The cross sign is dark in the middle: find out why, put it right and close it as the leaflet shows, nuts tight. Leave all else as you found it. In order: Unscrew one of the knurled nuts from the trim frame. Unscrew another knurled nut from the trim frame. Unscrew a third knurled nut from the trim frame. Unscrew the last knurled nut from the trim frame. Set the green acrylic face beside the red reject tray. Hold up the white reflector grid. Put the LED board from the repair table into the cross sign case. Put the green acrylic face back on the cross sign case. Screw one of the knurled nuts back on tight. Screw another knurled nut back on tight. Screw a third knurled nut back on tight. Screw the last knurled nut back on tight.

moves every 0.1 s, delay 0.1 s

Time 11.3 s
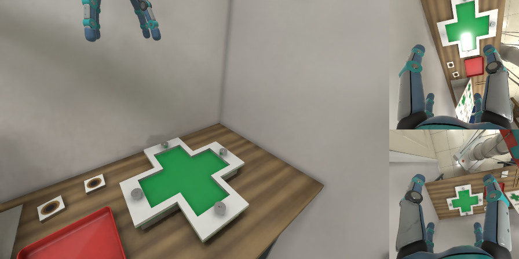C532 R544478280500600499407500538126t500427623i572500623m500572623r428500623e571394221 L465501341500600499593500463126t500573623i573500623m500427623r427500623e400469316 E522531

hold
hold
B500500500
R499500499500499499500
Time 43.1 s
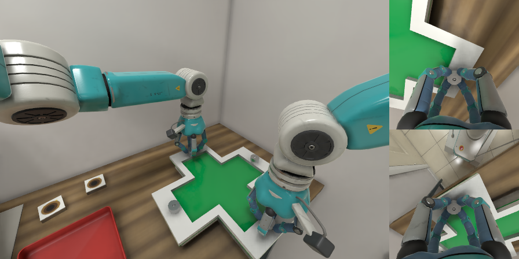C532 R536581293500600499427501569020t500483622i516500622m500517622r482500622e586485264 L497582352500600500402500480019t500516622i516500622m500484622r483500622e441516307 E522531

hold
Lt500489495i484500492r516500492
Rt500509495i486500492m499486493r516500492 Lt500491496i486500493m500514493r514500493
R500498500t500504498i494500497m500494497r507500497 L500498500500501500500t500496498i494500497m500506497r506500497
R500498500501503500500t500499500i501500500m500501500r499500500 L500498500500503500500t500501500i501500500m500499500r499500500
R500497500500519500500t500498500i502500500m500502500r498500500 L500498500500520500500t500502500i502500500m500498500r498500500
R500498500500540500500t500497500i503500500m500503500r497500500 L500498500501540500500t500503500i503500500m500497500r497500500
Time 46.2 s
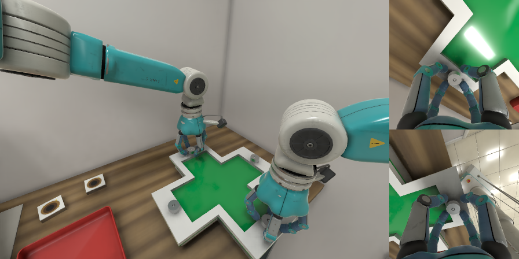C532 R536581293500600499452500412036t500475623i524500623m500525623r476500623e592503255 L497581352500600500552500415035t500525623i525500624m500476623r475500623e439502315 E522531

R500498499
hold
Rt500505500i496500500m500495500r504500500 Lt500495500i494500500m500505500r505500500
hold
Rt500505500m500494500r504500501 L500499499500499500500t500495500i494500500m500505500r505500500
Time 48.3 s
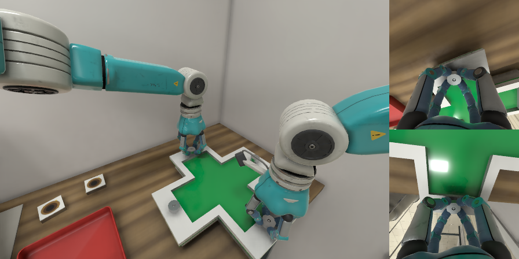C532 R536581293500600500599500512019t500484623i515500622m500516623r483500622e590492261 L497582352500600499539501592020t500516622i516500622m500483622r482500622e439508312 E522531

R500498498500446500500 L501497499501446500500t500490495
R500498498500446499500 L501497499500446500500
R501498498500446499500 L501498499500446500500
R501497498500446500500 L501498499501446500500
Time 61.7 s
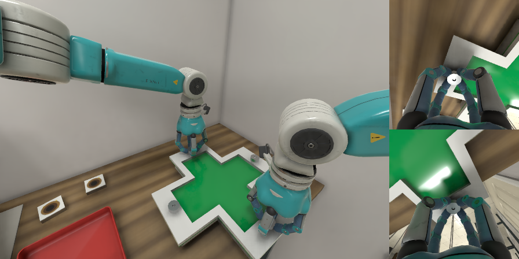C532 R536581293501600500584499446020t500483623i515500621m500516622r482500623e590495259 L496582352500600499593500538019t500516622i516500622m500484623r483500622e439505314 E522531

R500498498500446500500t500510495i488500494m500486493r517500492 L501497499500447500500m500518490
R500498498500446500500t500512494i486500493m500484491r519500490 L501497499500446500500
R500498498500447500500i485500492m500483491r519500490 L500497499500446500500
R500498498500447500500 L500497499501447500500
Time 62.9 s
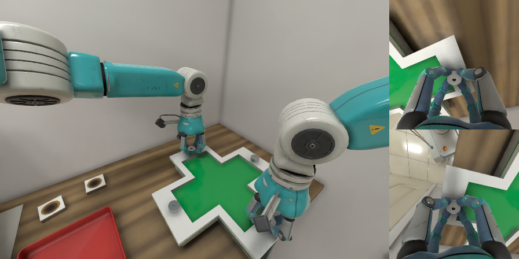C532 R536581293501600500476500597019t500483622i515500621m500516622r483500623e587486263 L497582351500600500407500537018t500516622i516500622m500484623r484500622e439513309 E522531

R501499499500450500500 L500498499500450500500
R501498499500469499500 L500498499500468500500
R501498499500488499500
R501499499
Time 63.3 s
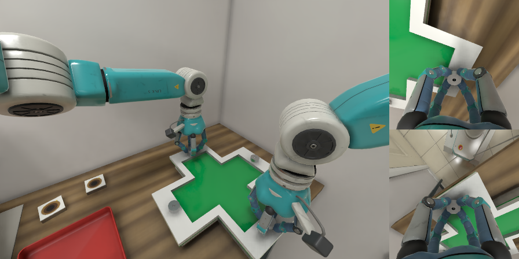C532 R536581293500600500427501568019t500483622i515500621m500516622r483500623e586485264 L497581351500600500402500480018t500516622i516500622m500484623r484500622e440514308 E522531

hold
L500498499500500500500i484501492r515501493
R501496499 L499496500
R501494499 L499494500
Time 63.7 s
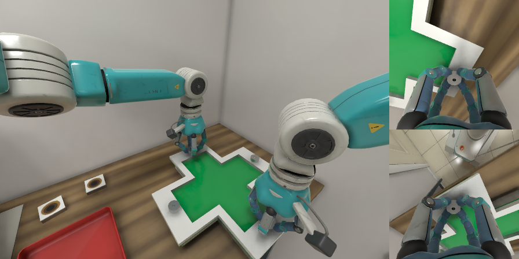C532 R536581293501600500426501567019t500483622i515500621m500516622r483500623e586485264 L497581351500600499402500480018t500516622i516500622m500484623r483500622e440514309 E522531

L500495499
hold
L500498499
Li484501491r515501492
R501497499500501500500 L500497499i484501491r515501492
R500491500500503500500 L500491499500501500500i484501491r515501492
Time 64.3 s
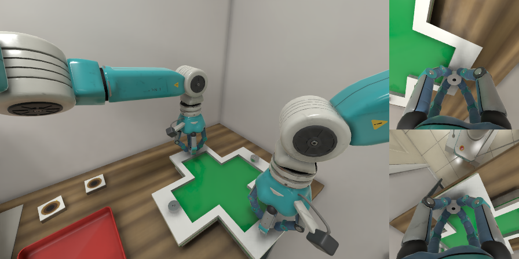C532 R536579293501600500426501567019t500483622i515500621m500516622r483500623e587484264 L497580351500600499402500480018t500516622i516500622m500484623r483500622e439514309 E522531

R499485502500505500500t500512493i486499492m501483490r519499490 L501485497500503500500i484501492r515501492
R493488510500507500500t500510495i489499495m501486493r516499492 L508488489500504500500i485501492r515501492
R485496518500508500500t500508496i492499496m501489494r513499494 L515496480500504500500i485501492r515501492
R482502521500507500500i492499496m501489494r513499494 L517503476500504500500i484501492r515501492
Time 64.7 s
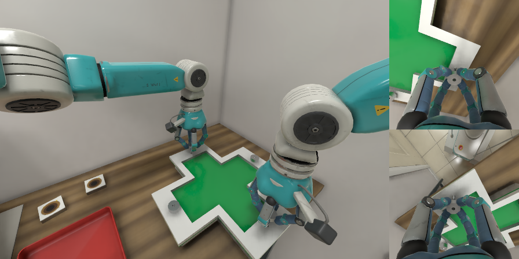C532 R534576297501600499432501573019t500483622i515500621m500516622r483500623e584483265 L499576349500600500401500484018t500516622i516500622m500484623r483500622e439514309 E522531

R485506519500507500500i492499496m501489494r514499494 L515506478500504500500i484501492r515501492
R489509514501506500500i491499496m501488494r514499493 L511509485500503500500i484502492r515502492
R494512508501505500500i491499496m502488494r514499493 L506512491500503500500i484502491m500519490r515502492
R498514502500504500500i492499496m502488494r514499493 L502514496i484502491r515502492
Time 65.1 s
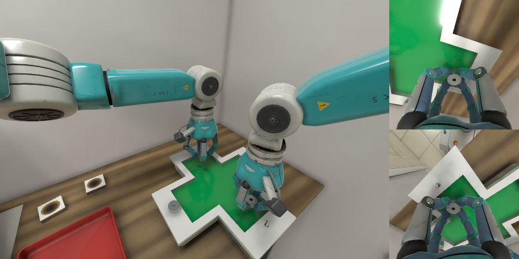C532 R528579304501600500439501579020t500483622i515500621m500516622r483500623e576488266 L505580341500600500401500490018t500516622i516500622m500484623r484500622e441516307 E522531

R499514500500503500500i492499496m502489494r514499493 L501513498500502500500i484502491r515502492
R499508499i492499496m502489494r514499493 L500508498i484502491r515502492
Ri492499497m502489495r514499494 Li484502491r515502492
R500499499t500509495i490499496m502488494r514499493 Li484502491r515502492
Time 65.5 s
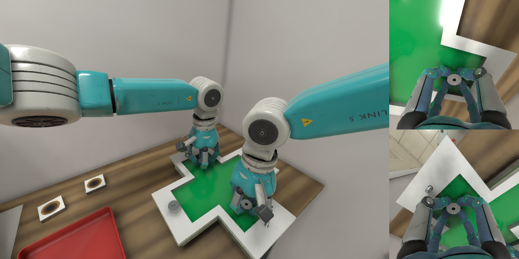C532 R528584305501600499442501581020t500483622i516500621m500516622r483500623e574491266 L505585340500600499400500492018t500516622i516500622m500484623r483500622e443517306 E522531

Rt500509496i491499497m502489495r513499494 Li484502491r515502492
Rt500510495i489499495m502487493r515499492 Li484502491r515502492
Rt500511494i487499493m502485492r517499491 Li484502491r515502492
Rt500512494i486499492m502483491r519499490 L499499500i484502491r515502492
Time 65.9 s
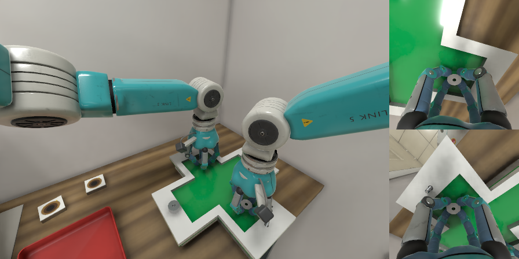C532 R528584305501600500441501581019t500483622i515500621m500516622r483500623e574491266 L505585340500600499400500492018t500516622i516500622m500484623r483500622e443518306 E522531

Rt500508496i492499496m502489495r513499494 Li484502491r515502492
Ri492499496m502489495r513499494 Li484502491r515502492
Ri492499496m502489495r513499494 Li484502491r515502492
Ri491499496m502489495r513499494 Li484502491r515502492
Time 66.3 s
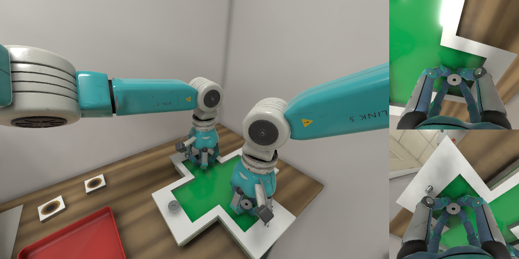C532 R528584305501600500441501581020t500483622i516500621m500516622r483500623e574491266 L505585341500600500400500492018t500516622i516500622m500484623r484500622e443517306 E522531

Ri491499496m502489495r513499494 L500499500i484502491r515502492
Rt500504498i495499498m501494497r507499497 Lt500495497i492501496m500510495r508501496
Rt500499500i499500500m500499500r501500500 Lt500499500i499500500m500501500r501500500
Rt500499500i502500500m500501500r499500500 Lt500501500i501500500m500499500r499500500
Rt500498500i503500500m500503500r498500500 Lt500503500i502500500m500497500r497500500
Rt500497500i504500500m500504500r497500500 Lt500504500i503500500m500496500r496500500
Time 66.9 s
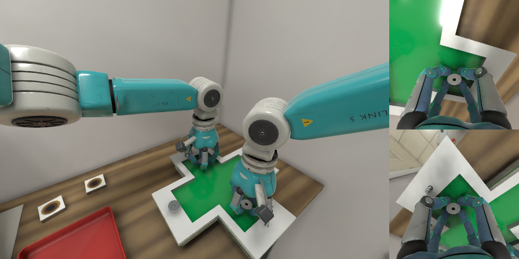C532 R528584305501600500441501581023t500481622i517500622m500518622r481500623e574491266 L505585341500600500400500492022t500518622i518500622m500482623r482500622e443517306 E522531

Rt500492500i508500500m500509500r491500499 Lt500508500i508500500m500490500r492500500
Ri508500501r492500500 Li509500501m500488501
Lt500505501m500488501r494500501
Rt500498500i504500501 Lm500491501
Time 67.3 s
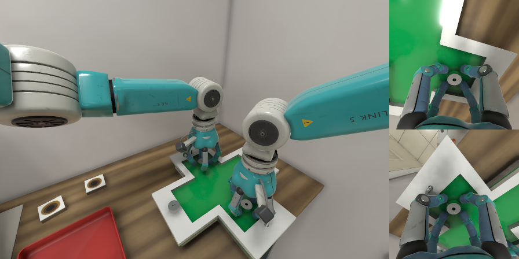C532 R528584305501600500441501581039t500474622i525500622m500526622r473500623e574492266 L505585341500600500400500492039t500526622i526500623m500474623r474500622e443517306 E522531

Rt500499501m500502501 Lm500493501
Lt500501500
Li501500500r498500500
R500493499500504500500 L499494500500503500500t500501500m500498500
R499484499500511500500 L499484500500509500500m500499500
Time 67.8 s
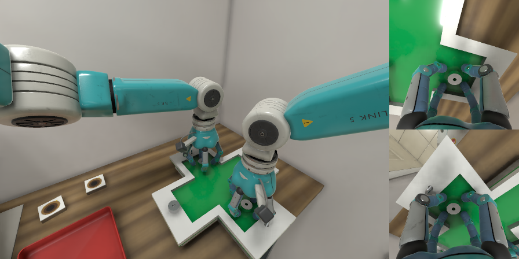C532 R528584305501600500442501581042t500473623i527500623m500527623r472500623e575491266 L505585341500600499400500493045t500527623i527500623m500469623r473500623e442517306 E522531

R498477500500519500500 L499475502501517500500m500503500
R495475498500526500500 L497472506500526500500m500504500
R493479497500530500500 L494476512500532500500m500504500
R490486497500531500500 L493484515500534500500
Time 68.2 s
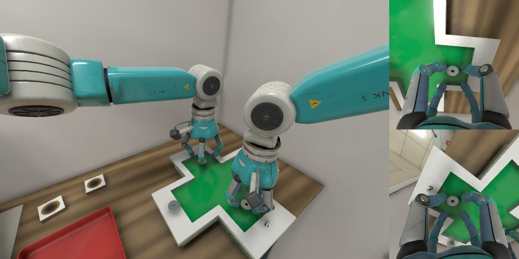C532 R527575304501600500470501595042t500473623i527500623m500528623r472500623e576485267 L504575343500600500403500522043t500528623i527500623m500470623r472500623e440512310 E522531

R489491497500528500500 L493491516500531500500
R491494496500522500500 L494495513500525500500
R495496497500515500500 L496496508500516500500
L498498502500507500500
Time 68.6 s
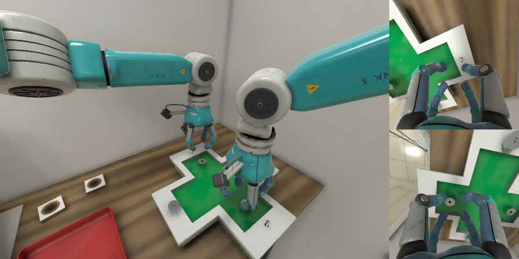C532 R523572303501600500507500600042t500473623i527500623m500528623r472500623e575484267 L502572349500600500420500560042t500528623i527500623m500472623r472500623e440507312 E522531

L499498500
hold
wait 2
R499499499
L501498498
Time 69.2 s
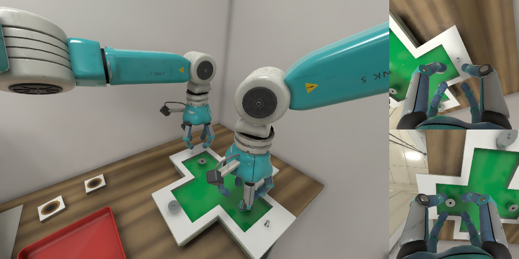C532 R523572303501600500510500600042t500473623i527500623m500528623r472500623e575484267 L501572350500600500422500562042t500528623i527500623m500472623r472500623e439507313 E522531

hold
hold
hold
B500500504
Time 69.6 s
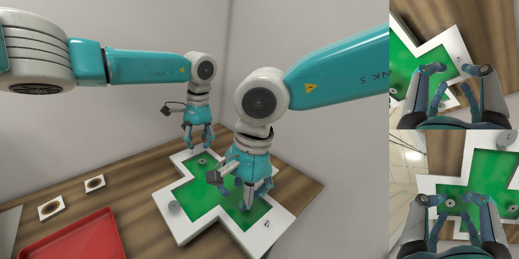C532 R523572303501600500510500600042t500473623i527500623m500528623r472500623e575484267 L501572349500600500422500562042t500528623i527500623m500472623r472500623e440507313 E522531

B500500516
B500500534
R499498499 L497499499 B500501550
R498498500 B500503560
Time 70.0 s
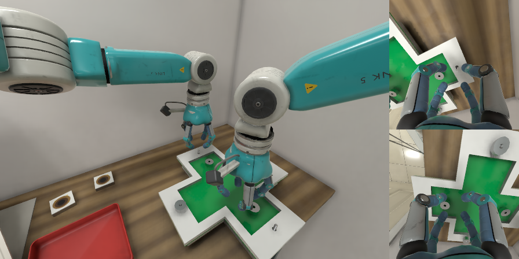C532 R523572303501600500510500600042t500473623i527500623m500528623r472500623e575484268 L501572350500600500422500562042t500528623i527500623m500472623r472500623e440507313 E522531

B500505565
L500499500 B500507565
B500509558
B501512546
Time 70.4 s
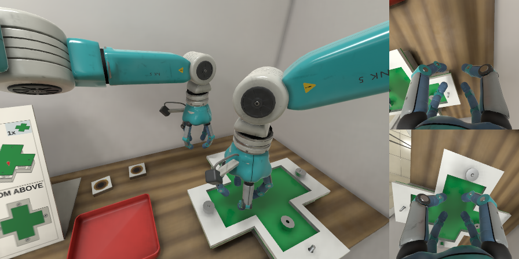C532 R522572304501600500510500600042t500473623i527500623m500528623r472500623e574484268 L501572350500600500422500562042t500528623i527500623m500472623r472500623e439507313 E522531

B501514530
L501499501 B500515511
R502499499 L503498499
hold
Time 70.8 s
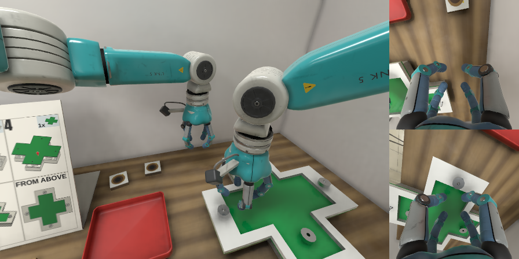C532 R523572303501600499510500600042t500473623i527500623m500528623r472500623e574484267 L501572349500600500422500562042t500528623i527500623m500472623r472500623e439507312 E522531

hold
hold
hold
hold
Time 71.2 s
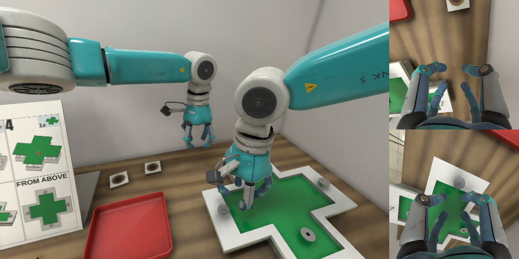C532 R523572303501600500510500600042t500473623i527500623m500528623r472500623e575484267 L501572349500600500422500562042t500528623i527500623m500472623r472500623e440507312 E522531

hold
hold
hold
B500500500
hold
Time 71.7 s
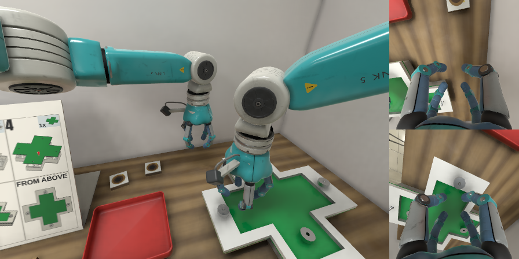C532 R523572303501600500510500600042t500473623i527500623m500528623r472500623e575484268 L502572349500600500422500562042t500528623i527500623m500472623r472500623e440507313 E522531

hold
R500499499500502500500 L500498498500502500500
R504498500500511500500 L501498495500510500500
R509499501500522500500 L502499492500521500500
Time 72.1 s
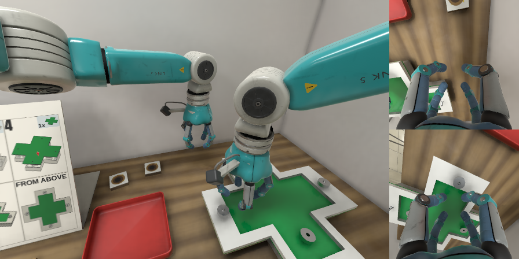C532 R523572303501600499513500599042t500473623i527500623m500528623r472500623e575484267 L502572349500600500424500565042t500528623i527500623m500472623r472500623e440507313 E522531

R513499503500533500500 L503499489500532500500
R515499503500542500500 L503499487500539500500
R517499504500547500500 L503499485500544500500
R518499504500549500500 L504499484500547500500
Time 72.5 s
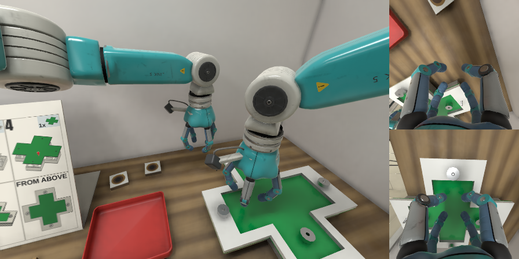C532 R529572305500600499561500579042t500473623i527500623m500528623r472500623e579484266 L503572345500600500464500593042t500528623i527500623m500472623r472500623e438506313 E522531

R518499504500549500500 L504499484500548500500
R518498504500550500500 L504499484500547500500
R518498504500550500500 L504499483500547499500
R518499504500550500500 L504498484500548499500
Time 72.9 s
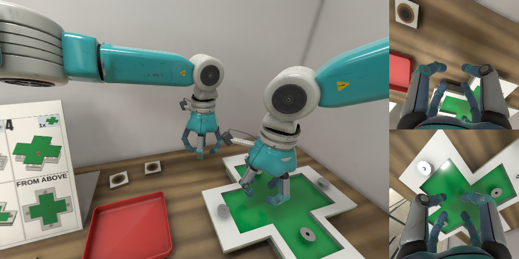C532 R537572307500600499598500517042t500473623i527500623m500528623r472500623e584484265 L505572338500600500533500594042t500528623i527500623m500472623r472500623e437504314 E522531

R519499504500550500500 L504499484500548500500
R519499504500550500500 L504499484500547500500
R518499504500550500500 L504499483500548500500
R518499504500549499500 L504498484500548500500
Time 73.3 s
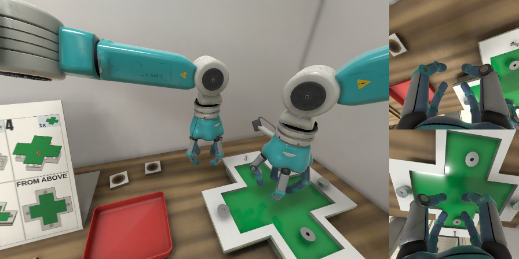C532 R545572309500600499584500446042t500473623i527500623m500528623r472500623e589484263 L506572331500600500587500550042t500528623i527500623m500472623r472500623e437502315 E522531

R518499504500549499500 L504499484500548500500
R519499504500550500500e508498497 L504499484500548500500
R518499504501550500500e507497497 L505499484500547500500
R518498504500550500500e507498497 L504499483500547500500
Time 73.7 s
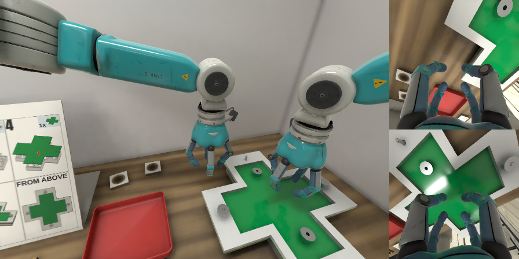C532 R553572311500600500526500403042t500473623i527500623m500528623r472500623e592484261 L508572325500600500598500481042t500528623i527500623m500472623r472500623e439499316 E522531

R518498504500550500500 L504499483500548500500
R518499504500550500500 L504499484500548500500
R519499504500550500500 L505499484500548500500
R518499504500550500500 L504499484500547500500
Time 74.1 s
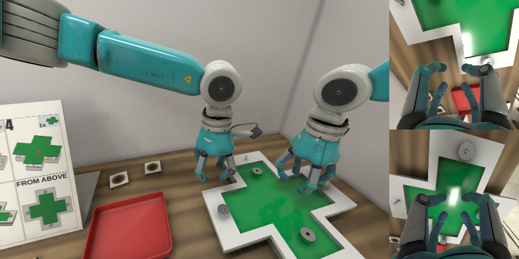C532 R561572313500600500454500411042t500473623i527500623m500528623r472500623e595484260 L510573318500600500562500421042t500528623i527500623m500472623r472500623e441497317 E522531

R518498504500549500500 L504499483500547500500
R518498504500549500500 L504499484500548500500
R518499504500550500500 L504499484500548500500
R518499504500550500500 L504499484500548500500
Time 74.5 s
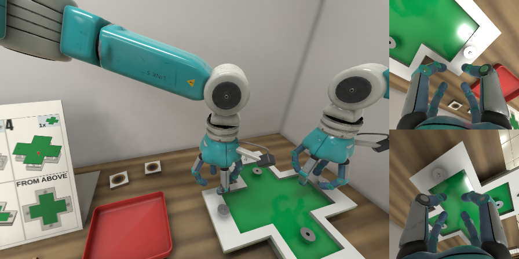C532 R569572315500600500406500465042t500473623i527500623m500528623r472500623e598484259 L512573311500600500495500400042t500528623i527500623m500472623r472500623e444494317 E522531

R518499504500550500500 L504499483500548500500
R518498504500549500500 L504499484500547500500e508498499
R517498503500546500500 L504499485500543500500
R515499503500541501500 L503499487500538500500
